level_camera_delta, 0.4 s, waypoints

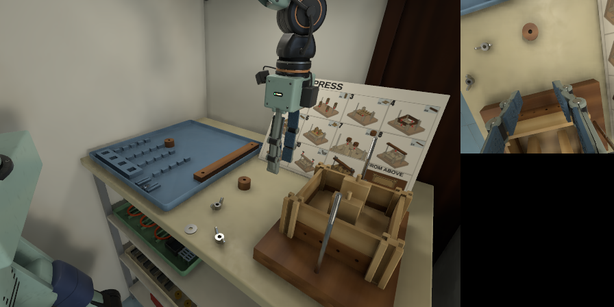R 120 246 455, 0 100 0, 63 0 77, 56. Base. Camera 382, 1 46 89, 100 -2 0

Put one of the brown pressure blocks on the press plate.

R430555571500499500500 B500500500
